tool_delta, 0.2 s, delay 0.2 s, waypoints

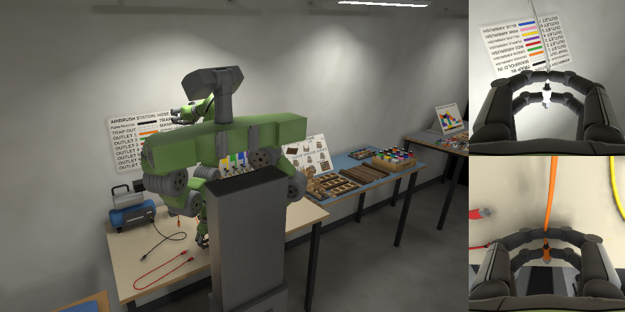R -159 956 1121, 0 100 0, 84 0 54, 0, tips 18 -6 129, 18 4 129, -18 11 129, -18 -13 129. L -279 340 1271, -71 38 59, -70 -34 -63, 0, tips 19 8 131, 18 -6 131, -18 -11 129, -18 11 129. Base. Camera 982, -1 39 92, 100 3 0

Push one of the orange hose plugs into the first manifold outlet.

R499500500500501500501t500516488i500478482m500476483r500524484 L500500500499500500500t500482485i500527477m500525483r500476482 B500500500
